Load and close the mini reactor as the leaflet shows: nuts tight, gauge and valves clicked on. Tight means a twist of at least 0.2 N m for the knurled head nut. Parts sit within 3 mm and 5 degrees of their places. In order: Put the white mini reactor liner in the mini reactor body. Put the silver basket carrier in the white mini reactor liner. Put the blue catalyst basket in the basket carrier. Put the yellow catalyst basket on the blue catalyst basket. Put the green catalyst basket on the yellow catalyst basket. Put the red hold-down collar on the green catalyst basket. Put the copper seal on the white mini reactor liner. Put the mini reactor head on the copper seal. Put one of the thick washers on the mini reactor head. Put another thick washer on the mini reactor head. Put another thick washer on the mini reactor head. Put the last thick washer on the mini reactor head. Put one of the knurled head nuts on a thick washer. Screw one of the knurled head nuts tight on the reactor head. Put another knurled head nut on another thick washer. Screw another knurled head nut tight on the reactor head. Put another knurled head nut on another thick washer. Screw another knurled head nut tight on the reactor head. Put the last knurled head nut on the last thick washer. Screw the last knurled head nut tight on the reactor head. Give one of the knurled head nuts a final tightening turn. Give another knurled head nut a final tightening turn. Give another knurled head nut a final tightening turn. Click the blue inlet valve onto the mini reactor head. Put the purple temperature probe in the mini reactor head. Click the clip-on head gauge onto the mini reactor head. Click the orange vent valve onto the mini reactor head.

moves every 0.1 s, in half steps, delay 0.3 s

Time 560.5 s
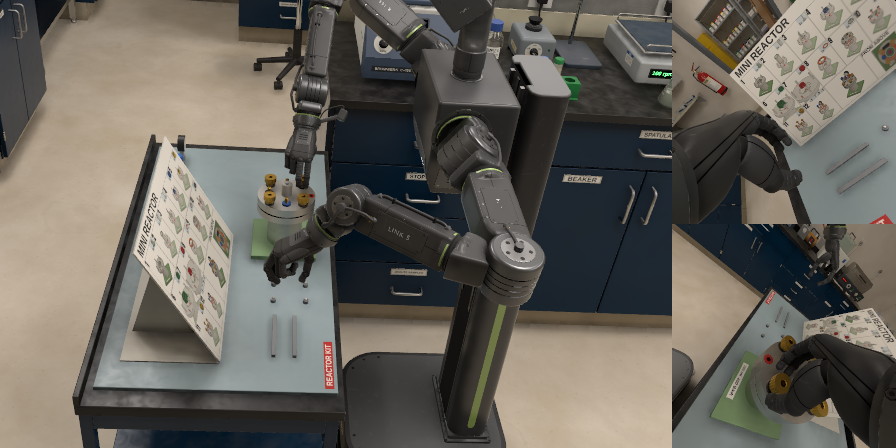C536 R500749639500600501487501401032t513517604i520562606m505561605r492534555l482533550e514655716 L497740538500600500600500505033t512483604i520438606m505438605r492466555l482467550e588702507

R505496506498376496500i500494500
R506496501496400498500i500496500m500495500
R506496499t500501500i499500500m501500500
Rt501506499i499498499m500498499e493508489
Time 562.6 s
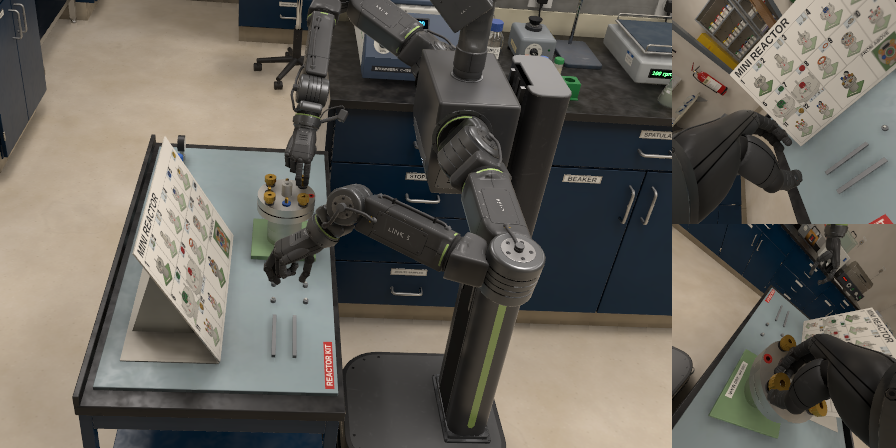C536 R500749640500600502479502402018t512522604i519551605m505554605r491534548l482535543e513665724 L497740538500600500600500505033t512483604i520438606m505438605r492466555l482467550e588702507

R498498502496640502500e452514413
R500498502498644502500t504515496m500489496r500501500e451462364
R500500502498644502500e467416325
R502500504502644504500e489394304
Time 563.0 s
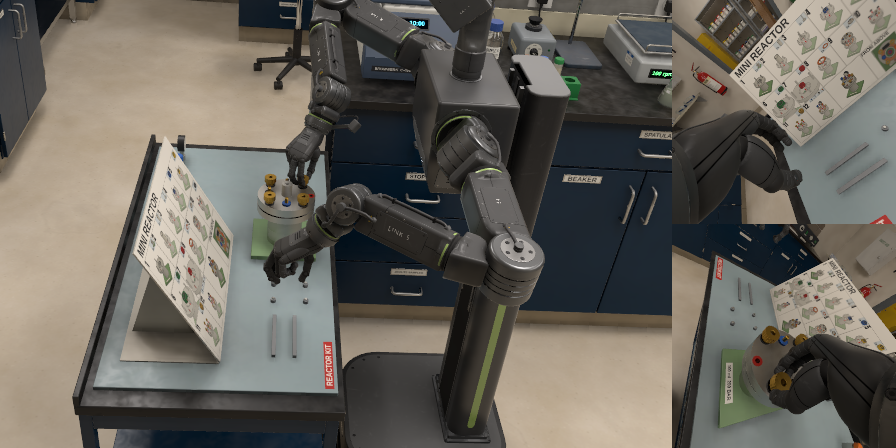C536 R500749640501600502431502427018t511523604i519552605m505556605r491535547l481535543e510676726 L497740538500600500600500505033t512483604i520438606m505438605r492466555l482467550e588702507

R502500504504644504500e515394301
R505500506504644504500e538402313
R505498506502644504500e534440351
R505498506502644502500e524476391
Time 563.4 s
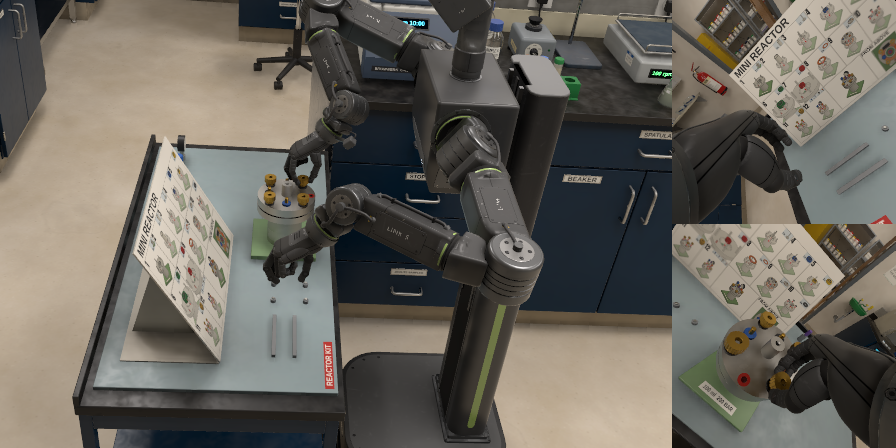C536 R500749639502600499400502497018t512523604i520553605m505555605r491536547l481535542e504666703 L497740538500600500600500505033t512483604i520438606m505438605r492466555l482467550e588702507

R507500505502644500500t501513496m500490497e519492413
R506500503502614500500t500506499i499496499m500496499e521490431
Rt499500500i500501500m500501500
R506500501500500500500t499500500m500502500e498506498
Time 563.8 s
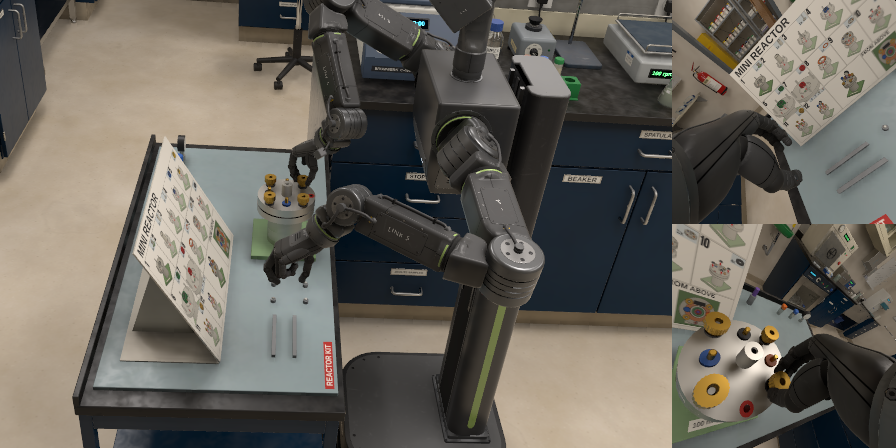C536 R499749640500600499427500568018t514524604i520553605m505555605r491536547l481535542e508655679 L497740538500600500600500505033t512483604i520438606m505438605r492466555l482467550e588702507

R506500501500438500500t499499500i500502500m500502500e484514534
R504500502500392500500t499498500i500502500m500502500
R504498500500370500500t499496500i500503500m500504500e505478546
R504498500500360500500t498496500i500505500r500500501l500499503
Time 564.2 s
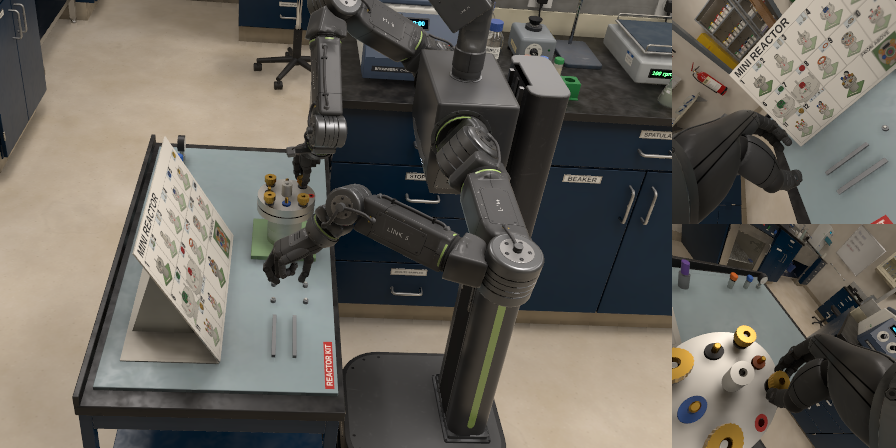C536 R500749640499600500465500594021t515522604i520555606m505557605r491536547l481535542e511653671 L497740538500600500600500505033t512483604i520438606m505438605r492466555l482467550e588702507

R506498497500358500500r500498505e504480576
R506498499500358500500t499499500r500499504l501498505e487516620
R506498499500360500500r500498504l501499502
R504498502500360500500r500498503l500500501e497536653
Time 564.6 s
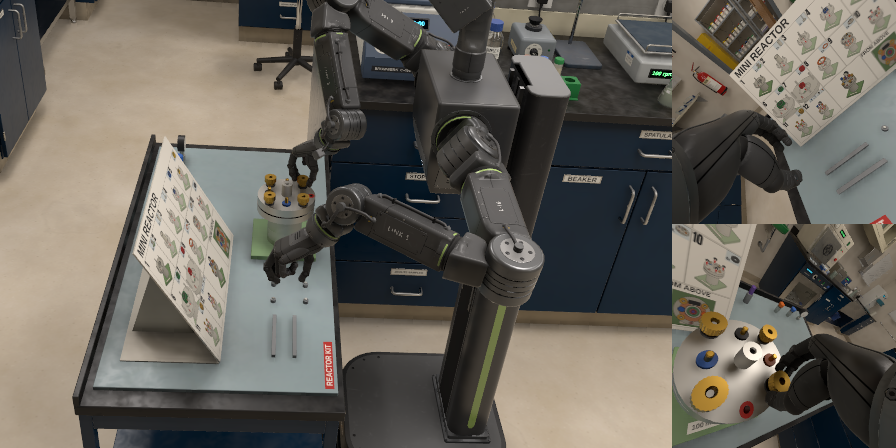C536 R499749640500600500417500556029t514518604i520559606m505560605r491536547l481535543e510652678 L497740538500600500600500505033t512483604i520438606m505438605r492466555l482467550e588702507

R504498502500360502500r500499503l500500501e504554667
R506498501498360502500e512572670
R504498504498360502500l500500501e522568646
R500498504496384502500r500501501l500500501e523544600
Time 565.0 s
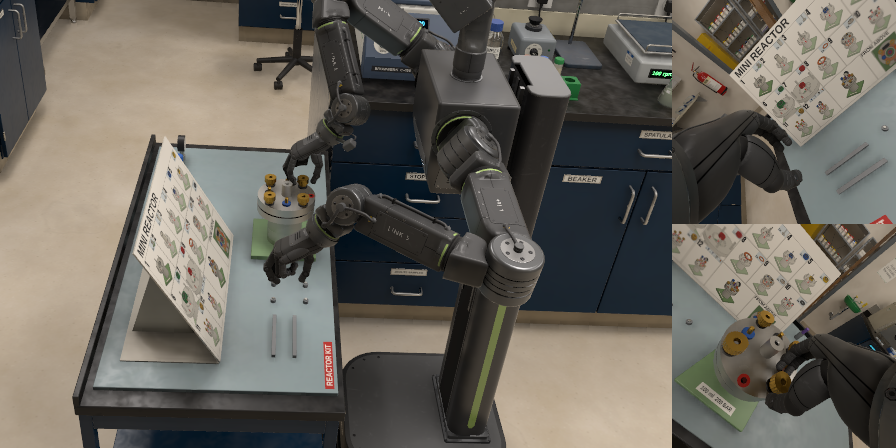C536 R500749639501600500402501481031t513517604i520561606m505561605r492533553l482533547e509653697 L497740538500600500600500505033t512483604i520438606m505438605r492466555l482467550e588702507

R498496502496416502500l500500501e518520552
R498496500496444502500l501500501
R500498500498460500500l501500501e506488501
R502500500498466500500
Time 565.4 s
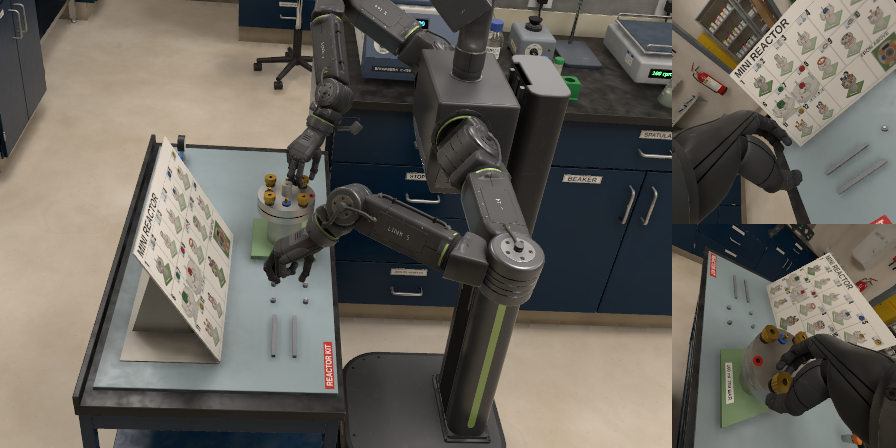C536 R501750640501600502441502419031t513517604i520561606m505560605r492533555l482533548e512663720 L497740538500600500600500505033t512483604i520438606m505438605r492466555l482467550e588702507

R502500502500468500500
R502500502500468500500
R498498502500470502500e507448449
R498498500500468502500e497500494
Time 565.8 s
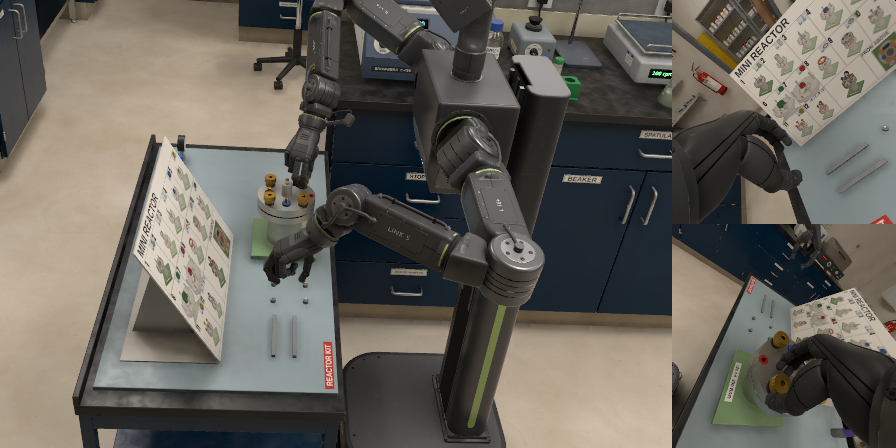C536 R500749639500600500466500406031t513517604i520561606m505561605r492534555l482533549e513662722 L497740538500600500600500505033t512483604i520438606m505438605r492466555l482467550e588702507

R500498500500454500500e486582560
R502500504500438500500
R507498507500422498500i500498500
R505498508498406498500t499501500i500494500m500495500
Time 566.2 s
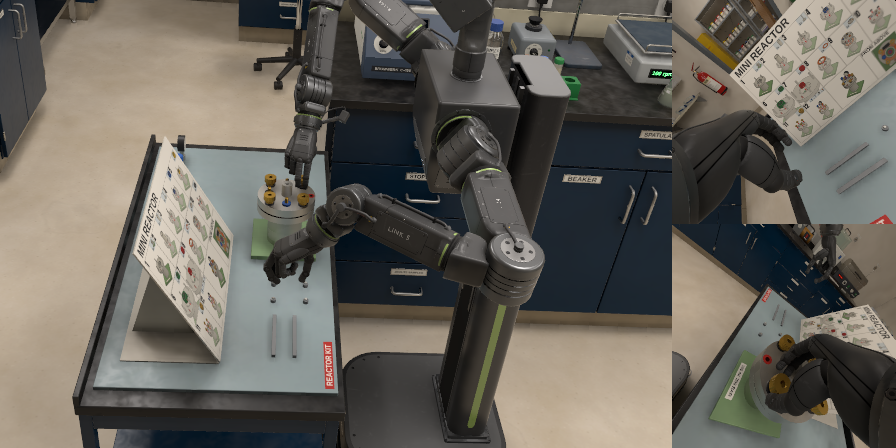C536 R500749639499600501482500402031t513517604i520561606m505561605r492534555l482533549e514655716 L497740538500600500600500505033t512483604i520438606m505438605r492466555l482467550e588702507

R504498504500388498500
R506498501498398498500i500494500m500495500
R504496500498432498500i500494500m500495500
R504498502498466498500i500494500m500495500
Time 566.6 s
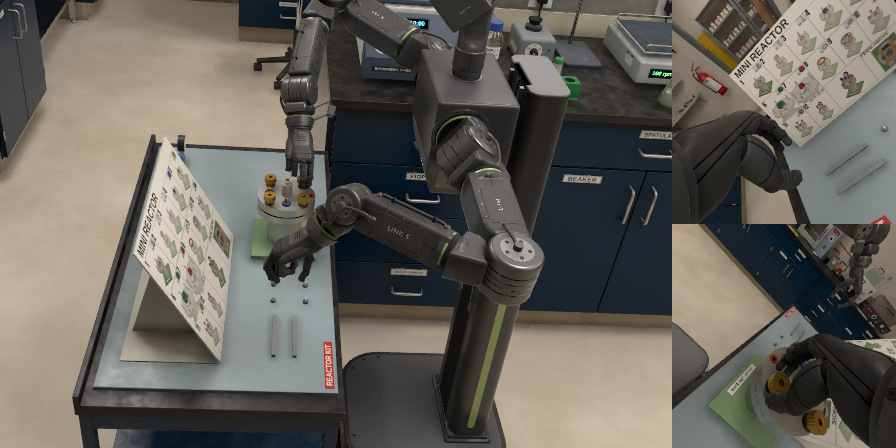C536 R500750640499600501520502402030t513517605i520559606m505560605r492534555l482533549e511675727 L497740538500600500600500505033t512483604i520438606m505438605r492466555l482467550e588702507

Ri500493500m500495500
Ri500498499m500495500
Rt501507499i499496498m500498499
Rt501514497i498494497m500496497r500500498l500500499
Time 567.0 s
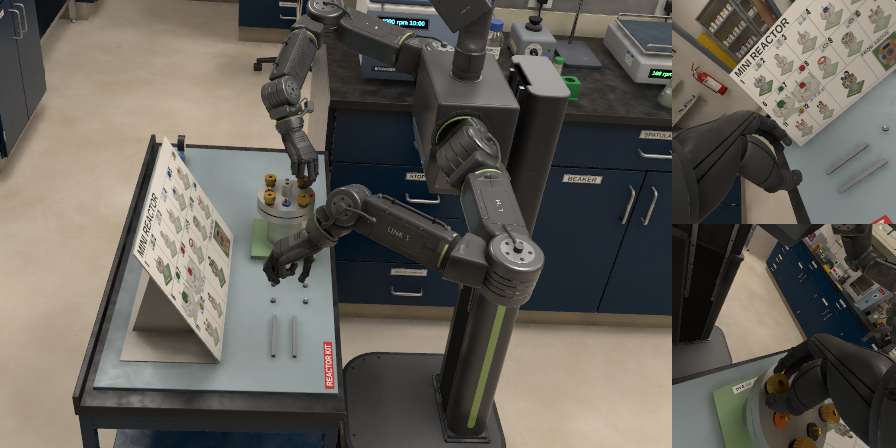C536 R500749639500600500560500420023t512517605i520552606m505553605r492534555l482533549e507685724 L497740538500600500600500505033t512483604i520438606m505438605r492466555l482467550e588702507

Rt502520495i498490497m500493496l500500498
Rt501517496i499491497m500493497r500500497
Rl501500498
R502498502500528500500r500500498l501500498e509482513
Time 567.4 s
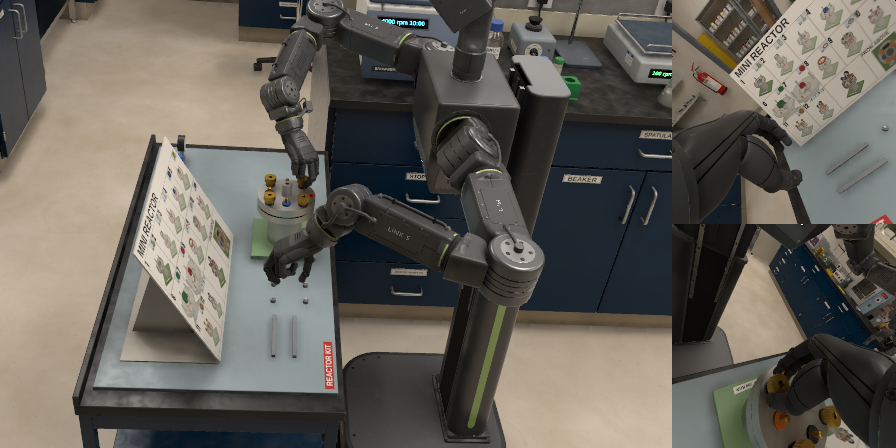C536 R500749640500600500561500421020t513518604i520551605m505552605r492534554l482533549e507685724 L497740538500600500600500505033t512483604i520438606m505438605r492466555l482467550e588702507

R500500504500570502500r500500498
R500500502500596502500t502517496m499492497r500500498l500500498e529436529
R500498502498598500500t503518496i497491497m499491496r500500498
R500498502496590500500t503517496r500500498l500500498e525400487
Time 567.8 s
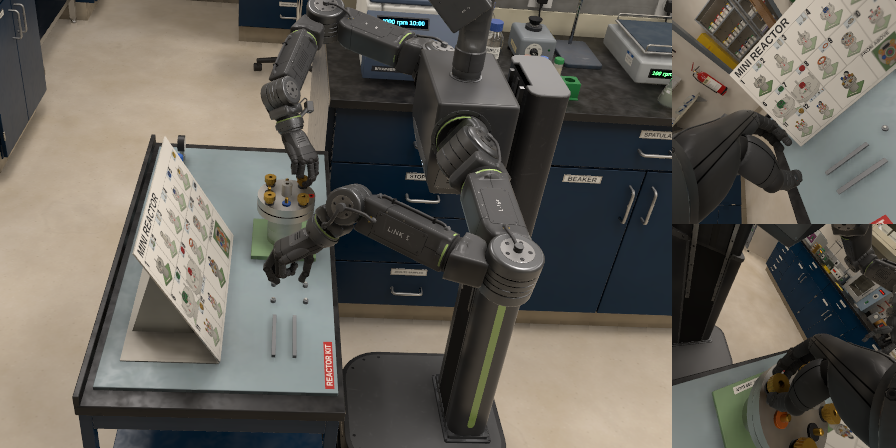C536 R500749640500600501555500417019t512519604i521550605m505552605r492534552l483533546e507684724 L497740538500600500600500505033t512483604i520438606m505438605r492466555l482467550e588702507

R500500502496584500500r500500498l500501498e520392466
R502500504498578500500e516428476
R504498504498572498500e507496509
R502498504498570498500i498489496r500501499l500501499
